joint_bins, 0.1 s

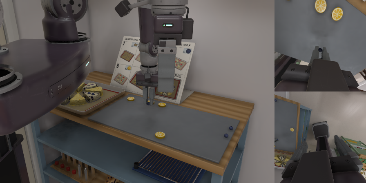R joints -28 10 18 114 0 37 28, 349 -33 325, 0 0 -100, 0 -100 0, 94. L joints 42 35 53 88 4 5 33, 290 395 75, 0 -1 -100, 98 -19 0, 14. Torso joints 880. Base. Camera 342 -503 480, -10 92 -37, 99 11 -1

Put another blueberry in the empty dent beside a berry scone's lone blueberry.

128 128 128 128 128 128 128 255 146 128 127 127 127 131 111 32 128 128 128 128
